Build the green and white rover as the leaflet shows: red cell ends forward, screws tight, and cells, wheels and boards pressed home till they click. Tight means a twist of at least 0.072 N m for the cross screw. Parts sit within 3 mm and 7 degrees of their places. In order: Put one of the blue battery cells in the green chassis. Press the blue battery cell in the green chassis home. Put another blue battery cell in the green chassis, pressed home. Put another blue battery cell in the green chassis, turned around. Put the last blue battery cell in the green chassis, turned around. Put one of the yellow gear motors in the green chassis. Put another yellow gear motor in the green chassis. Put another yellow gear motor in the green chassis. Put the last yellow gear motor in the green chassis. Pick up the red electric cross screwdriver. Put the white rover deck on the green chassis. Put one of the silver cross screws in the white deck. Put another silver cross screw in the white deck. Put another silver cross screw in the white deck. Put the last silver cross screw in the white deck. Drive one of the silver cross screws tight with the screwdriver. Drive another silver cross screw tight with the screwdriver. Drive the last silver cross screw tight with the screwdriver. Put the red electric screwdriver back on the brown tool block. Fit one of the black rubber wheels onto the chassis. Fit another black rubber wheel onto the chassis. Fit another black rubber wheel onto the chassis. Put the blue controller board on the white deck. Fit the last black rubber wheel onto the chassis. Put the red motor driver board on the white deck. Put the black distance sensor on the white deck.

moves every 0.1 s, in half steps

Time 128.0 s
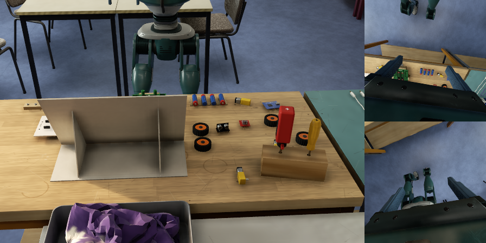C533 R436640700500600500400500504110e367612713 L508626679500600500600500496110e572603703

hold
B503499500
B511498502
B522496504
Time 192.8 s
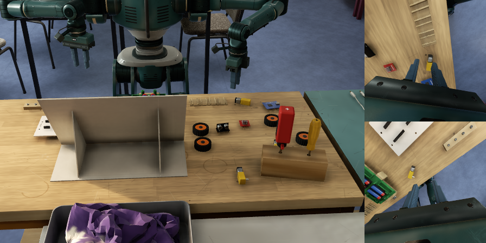C533 R404673612500600500407500537035e336626645 L552692609500600501542500591032e595630669

L561528509500472498500
L542542505500484500503
L522552502
L510550500500500500495
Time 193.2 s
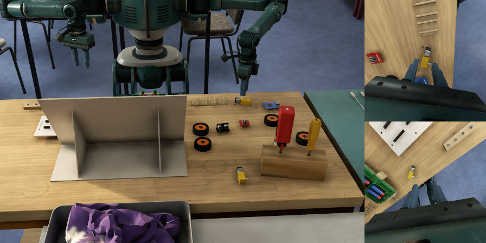C533 R404673612499600500407499537035e336626644 L560701610499600501533500594034e596632674

L504540499
L502532500e499498492
L500528502
L500522500
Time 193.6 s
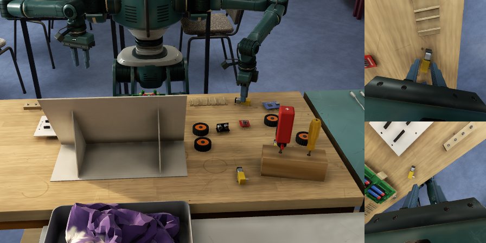C533 R404673612499600500407499537035e336626644 L560708610500600501533500594030e596632673

L500516500
L500508500
hold
L500500500
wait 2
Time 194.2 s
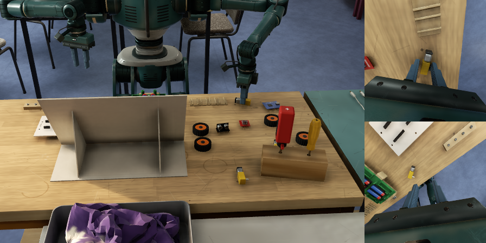C533 R404673612499600500407499537035e336626645 L560710610500600500533500594030e596632672

L500500500500500500493
hold
L500500500500500500493
L500500500500500500493
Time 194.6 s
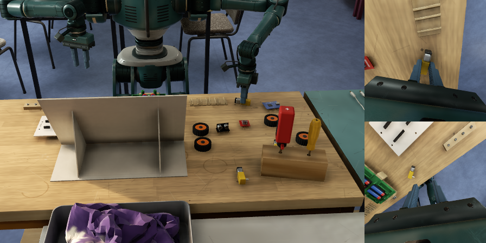C533 R404673612499600500407499537035e336626645 L560710610500600500533500594019e596632672

L500500500500500500493
hold
L500500500500500500493
L500500500500500500504
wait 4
R509500497499500494500 L500492500
R517498495498498487500 L500482500
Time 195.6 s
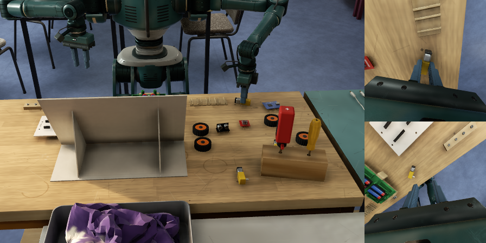C533 R404673612501600500407501537035e336626645 L560709610500600500533500594018e596632672

R525496496497496481500 L498470500
R531496495496494477503 L496462499
R536496494495494473500 L484458497497502504500
R536496494495494473496 L470458495492506509500
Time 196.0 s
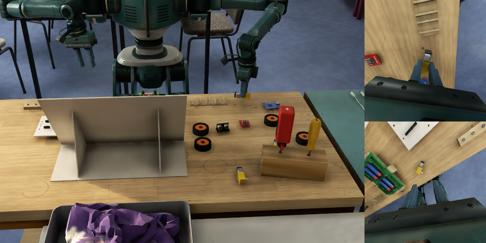C533 R411672611517599498407517534038e335627647 L559702610499600500534501594018e596631674

R535494496495494473500 L457464492487512516500
R536494494495494473500 L448472493484516524500
R536496494497494473500 L441476492481518527500
R534496494497494473500 L436478493481518527500
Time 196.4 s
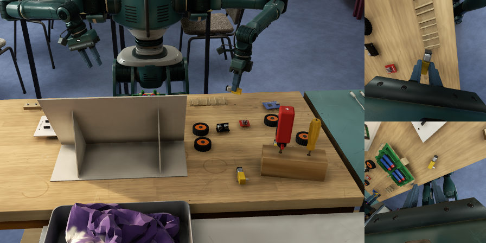C533 R418671610536593496411535529034e334629650 L548695608484598489542517589018e597631677

R536494494495494473500 L434476492479518527500
R535494496495494473503 L436474493479518527500
R535494496495494473500 L437474491481518527500
R533492496497494473496 L435474490481518527500
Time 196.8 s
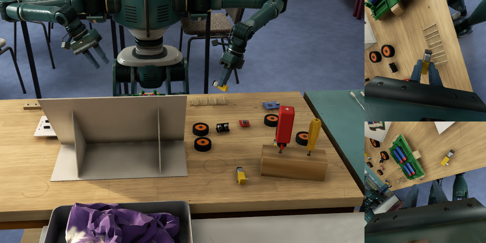C533 R426670609553584495419553524037e333630652 L535690606463591479548537579018e597631680

R534492494497496473500 L434474492481518525500
R535492496495496473496 L434474496479518525500
R535492496495494473500 L436474497479518527500
R533492496497494473500 L436474497481518527500
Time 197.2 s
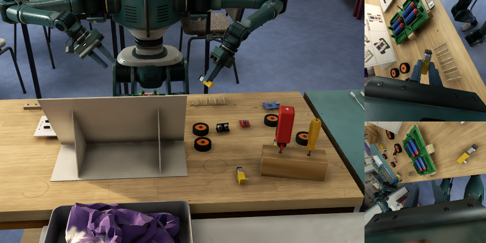C533 R433668608569572494430569519033e332632653 L521685605444579473549557566018e597631680

R534492494497494473500 L438474495481518527500
R533492496495494473500 L436472495481518527500
R533490496495494473503 L438472497481518527500
R533490496497494473500 L438472497481518525500e497502473
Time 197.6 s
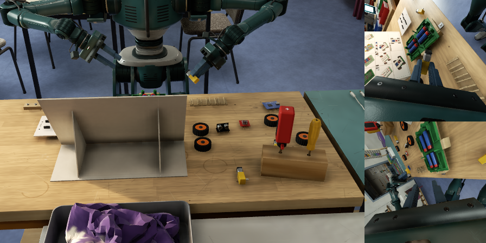C533 R440666607582557496444582513036e333635652 L508679604427562472544574551018e596633676

R533490496497494473496 L438472495479518525500e495502469
R531492495494494475500 L436472493479518527500
R531492495494494475500 L436472495481518527500
R531492495497494473500 L436472497481518525500
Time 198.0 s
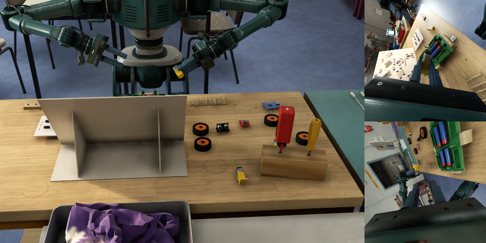C533 R447664606591540498460591508032e334639649 L494673603413543475534588534018e595635668

R531492495497496473500 L438470497479518525500
R531490497495496473500 L437470499479518527500
R531490497495494473500 L439470499479518527500
R529490497495494473503 L441470500481518527500e473572467
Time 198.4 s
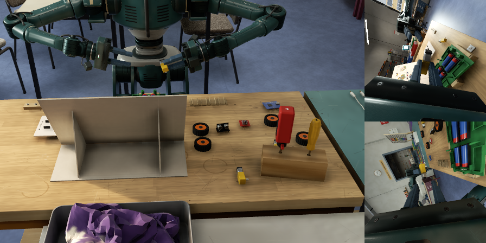C533 R453663605598522501478597504032e337646646 L481667603404523482520596517018e591643660

R531490497497494473500e522562488 L443470500481518527500e467584470
R531490497496494475500e530576493 L447472501481518525500e460586473
R525494498496494479496e531574499 L455476500484514522500e459572477
R517496497497496483500e526560505 L464482498487510516500e464556484
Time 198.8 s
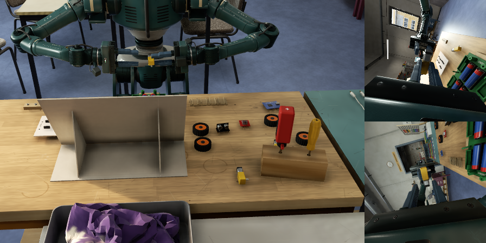C533 R459661605600504505496600501035e343660645 L470661603400504493504600503018e584660654

Re515534505 L480490498e479532490
Le492512497
L500500500500500500500
hold
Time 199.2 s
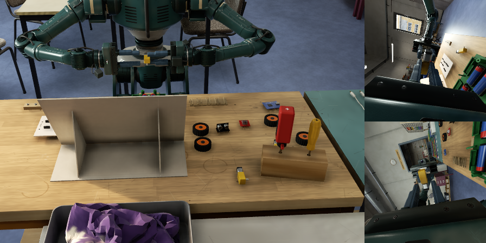C533 R460660604600500506500600500031e345665645 L467660603400500495500600499018e581664653

hold
R502498500
R506498501
R510498500e509514497
R512498500e513518498
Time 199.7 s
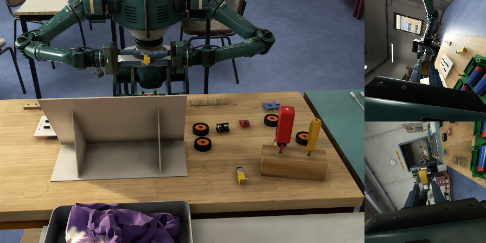C533 R461660604600501506499600500031e345665645 L467660603400500495500600500018e581664653

R514498500e513516496
R516498501e511512496
R516500503e511512496
R514500502e509512495
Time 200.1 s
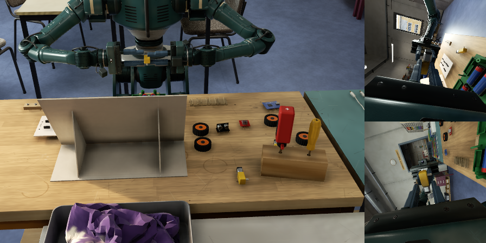C533 R465660605600500506499600500031e348668644 L467660603400500495500600500018e581664653

R512500502e509512497
R508498501e508512499
R504500501e504506501
hold
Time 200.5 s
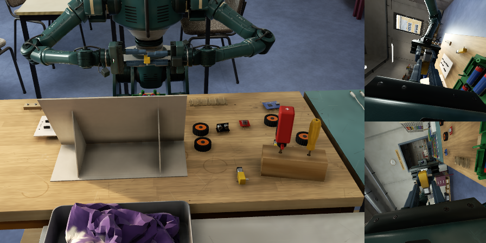C533 R466660605600501506499600500031e350671644 L467660603400500495500600500018e581664653

hold
hold
R500500500500500500493
hold
hold
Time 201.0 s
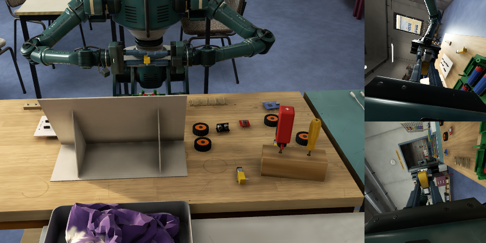C533 R466660605600501506499600500024e350670644 L467660603400500495500600500018e581664653

R500500500500500500493
hold
R500498500500500498493
hold
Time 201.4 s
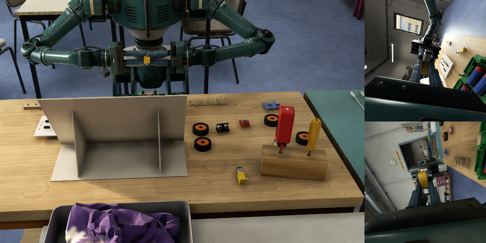C533 R466660605600500506500600500018e350671644 L467660603400500495500600500018e581664653

R500498500500500500493
R500498500500500500504
hold
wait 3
L500502500500500500515
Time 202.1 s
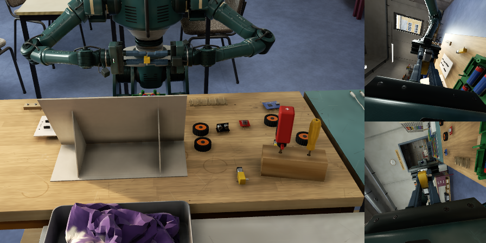C533 R466660605600501506499600500018e350670644 L467660603400500495500600500018e581664653

L500502500500500500512
hold
hold
hold
hold
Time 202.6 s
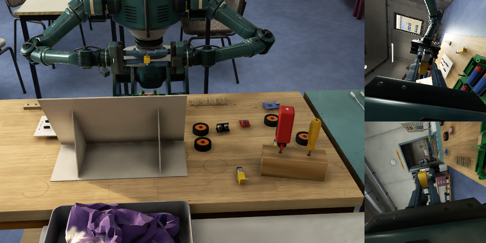C533 R466660605600500506500600500018e350671644 L467660603400500495500600500030e581664653

R482502497 L510498500
R469504492499500504500e488502520 L523498498
R472512487499500518500e487484504 L533500496e508508524
R489520484499500530500e487462479 L540500495e507514528
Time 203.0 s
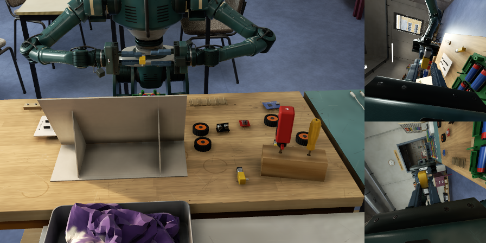C533 R462661603600505506495600500018e348669646 L471660602400500495500600500030e582664656

R498522479498500536500 L543502496e507512530
R498522475497500538500 L545500496e509510530
R498522475497500538500 L547500496e507508530
R498522475497500538500 L549500497e507508530
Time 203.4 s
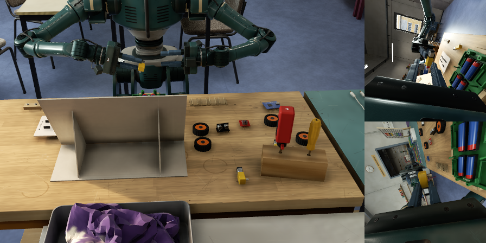C533 R461666599595532506468595498018e348660637 L481660601400500495500600500030e584666662

R496522475498500536500 L547500496e505508527
R494524475498502536500 L545500498e504508525
R494524475497502538500 L537498496e501508518
R496522477497500538500 L529500495e500506512
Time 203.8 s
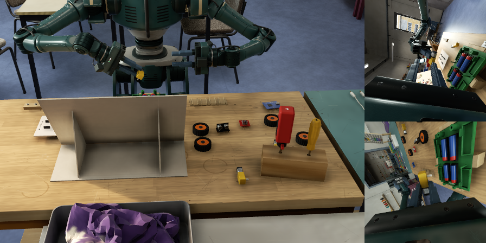C533 R460671593583556504444583497018e351653629 L490660601400500495500600500030e585668667

R496520477499500538500 L515500497
R494520475499500538500
R494520477497500538500
R492520476498500536500
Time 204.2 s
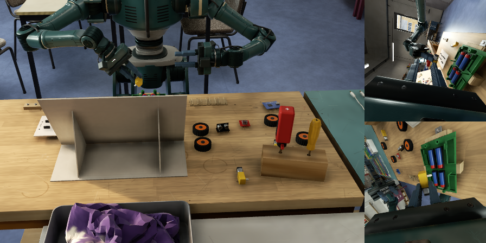C533 R459675588565576504424565496018e358647621 L492660600400500495500600500030e585668668

R492518476498500536500
R492518476497500538500
R494518477497500538500
R492518476498500536500
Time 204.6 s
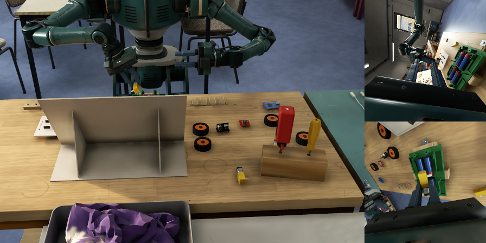C533 R458679583542591502409542496018e367641613 L492660600400500495500600500030e585668668

R492518476498500536500
R492518478497500538500
R493518481497500538500
R491518482498500536500
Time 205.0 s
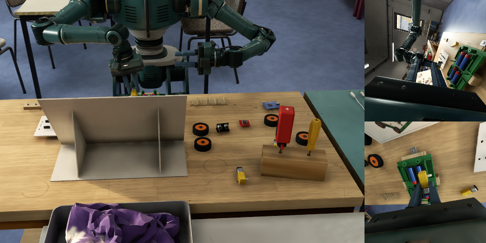C533 R456683579516599501401516495018e378636608 L492660600400500495500600500030e585668668

R493524483497500528500
R495532483498500520500
R498540489
R499540496499500504500
